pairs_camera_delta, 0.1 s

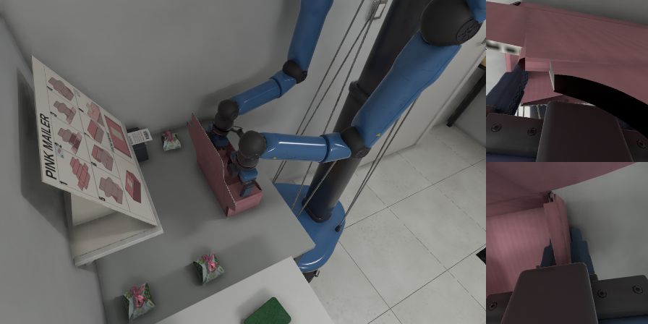R -134 -23 1150, -37 71 60, -46 -70 54, 14. L -17 60 968, -19 47 86, -43 -83 36, 94. Base. Camera 875, 8 -66 -75

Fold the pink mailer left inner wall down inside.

R: position x=-2 y=+10 z=+13 rotation rx=+0.7 ry=-0.7 rz=+1.1 grip=-5 | L: position x=+3 y=+16 z=-2 rotation rx=-3.0 ry=+1.7 rz=-1.1 grip=-40 | base forward=+0 left=+0 turn_left=+0.0
